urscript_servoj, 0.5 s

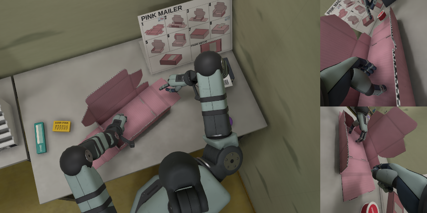R joints 125 23 -41 112 -64 0 -72, 427 -335 871, 9 8 -99, 76 64 12, 0, tips 29 68 80, 24 94 102, 4 34 55, -9 31 53. L joints 117 -12 26 103 -2 18 -33, 454 -63 815, 0 -1 -100, -64 77 -1, 46, tips 12 -10 104, 18 -68 106, 3 -68 105, -10 -69 102. Torso joints 713. Base. Camera 75 55 2143, 24 -22 -95, -66 -75 0
servoj([2.1899, 0.3961, -0.7107, 1.9569, -1.1230, 0.0078, -1.2555]) # right
rq_move(255) # right
set_thumb([0.029, 0.068, 0.080]) # right
set_index([0.024, 0.094, 0.102]) # right
set_middle([0.004, 0.034, 0.055]) # right
set_ring([-0.009, 0.031, 0.053]) # right
servoj([2.0423, -0.2017, 0.4509, 1.7966, -0.0360, 0.3078, -0.5794]) # left
rq_move(109) # left
set_thumb([0.012, -0.010, 0.104]) # left
set_index([0.018, -0.068, 0.106]) # left
set_middle([0.003, -0.068, 0.105]) # left
set_ring([-0.010, -0.069, 0.102]) # left
set_torso([0.713])
set_base([0.000, 0.000, 0.0000])

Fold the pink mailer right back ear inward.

servoj([2.1112, 0.4234, -0.6549, 1.6941, -1.1127, -0.1357, -1.1599]) # right
set_thumb([0.027, 0.066, 0.080]) # right
set_index([0.024, 0.093, 0.102]) # right
set_middle([0.004, 0.034, 0.054]) # right
set_ring([-0.009, 0.031, 0.050]) # right
servoj([2.0097, -0.2023, 0.4390, 1.7841, -0.0517, 0.3368, -0.5977]) # left
rq_move(159) # left
set_thumb([0.013, -0.024, 0.103]) # left
set_index([0.017, -0.069, 0.106]) # left
set_ring([-0.010, -0.068, 0.102]) # left
